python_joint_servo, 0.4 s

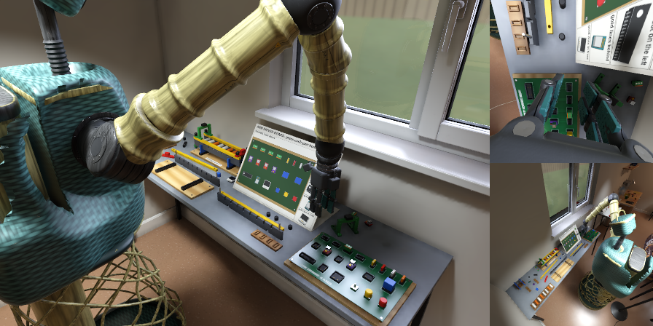R joints 146 36 -6 117 -53 -33 -51, 598 -463 866, -1 0 -100, 95 -31 -1, 38. Torso joints 622. Base. Camera -218 -926 1515, 62 63 -47, 71 -71 -1
arm.servo_j([2.541, 0.635, -0.105, 2.039, -0.932, -0.574, -0.891])
arm.gripper.move(0.038)
torso.move(0.622)
base.move(0.000, 0.000, 0.000)

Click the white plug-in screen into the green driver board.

arm.servo_j([2.478, 0.443, -0.017, 2.109, -0.819, -0.465, -0.563])
torso.move(0.624)
